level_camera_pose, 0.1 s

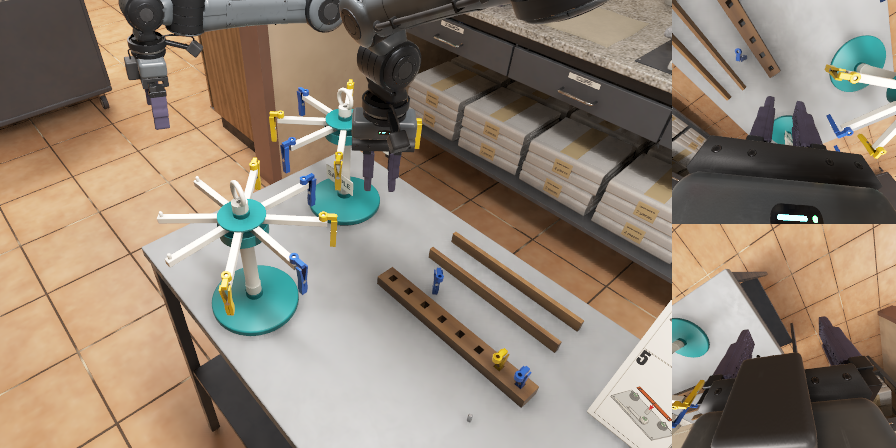R -372 570 961, -9 100 -4, -39 0 92, 94. L 69 538 684, -1 100 -2, -100 -1 5, 28. Base. Camera 1594, 0 68 73, 100 0 0
R407643490491600496461500592094 L517635421499600498400499505028 B500500500

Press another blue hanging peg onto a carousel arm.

R407643490491600497461500592094 L530643416500600499400500505028
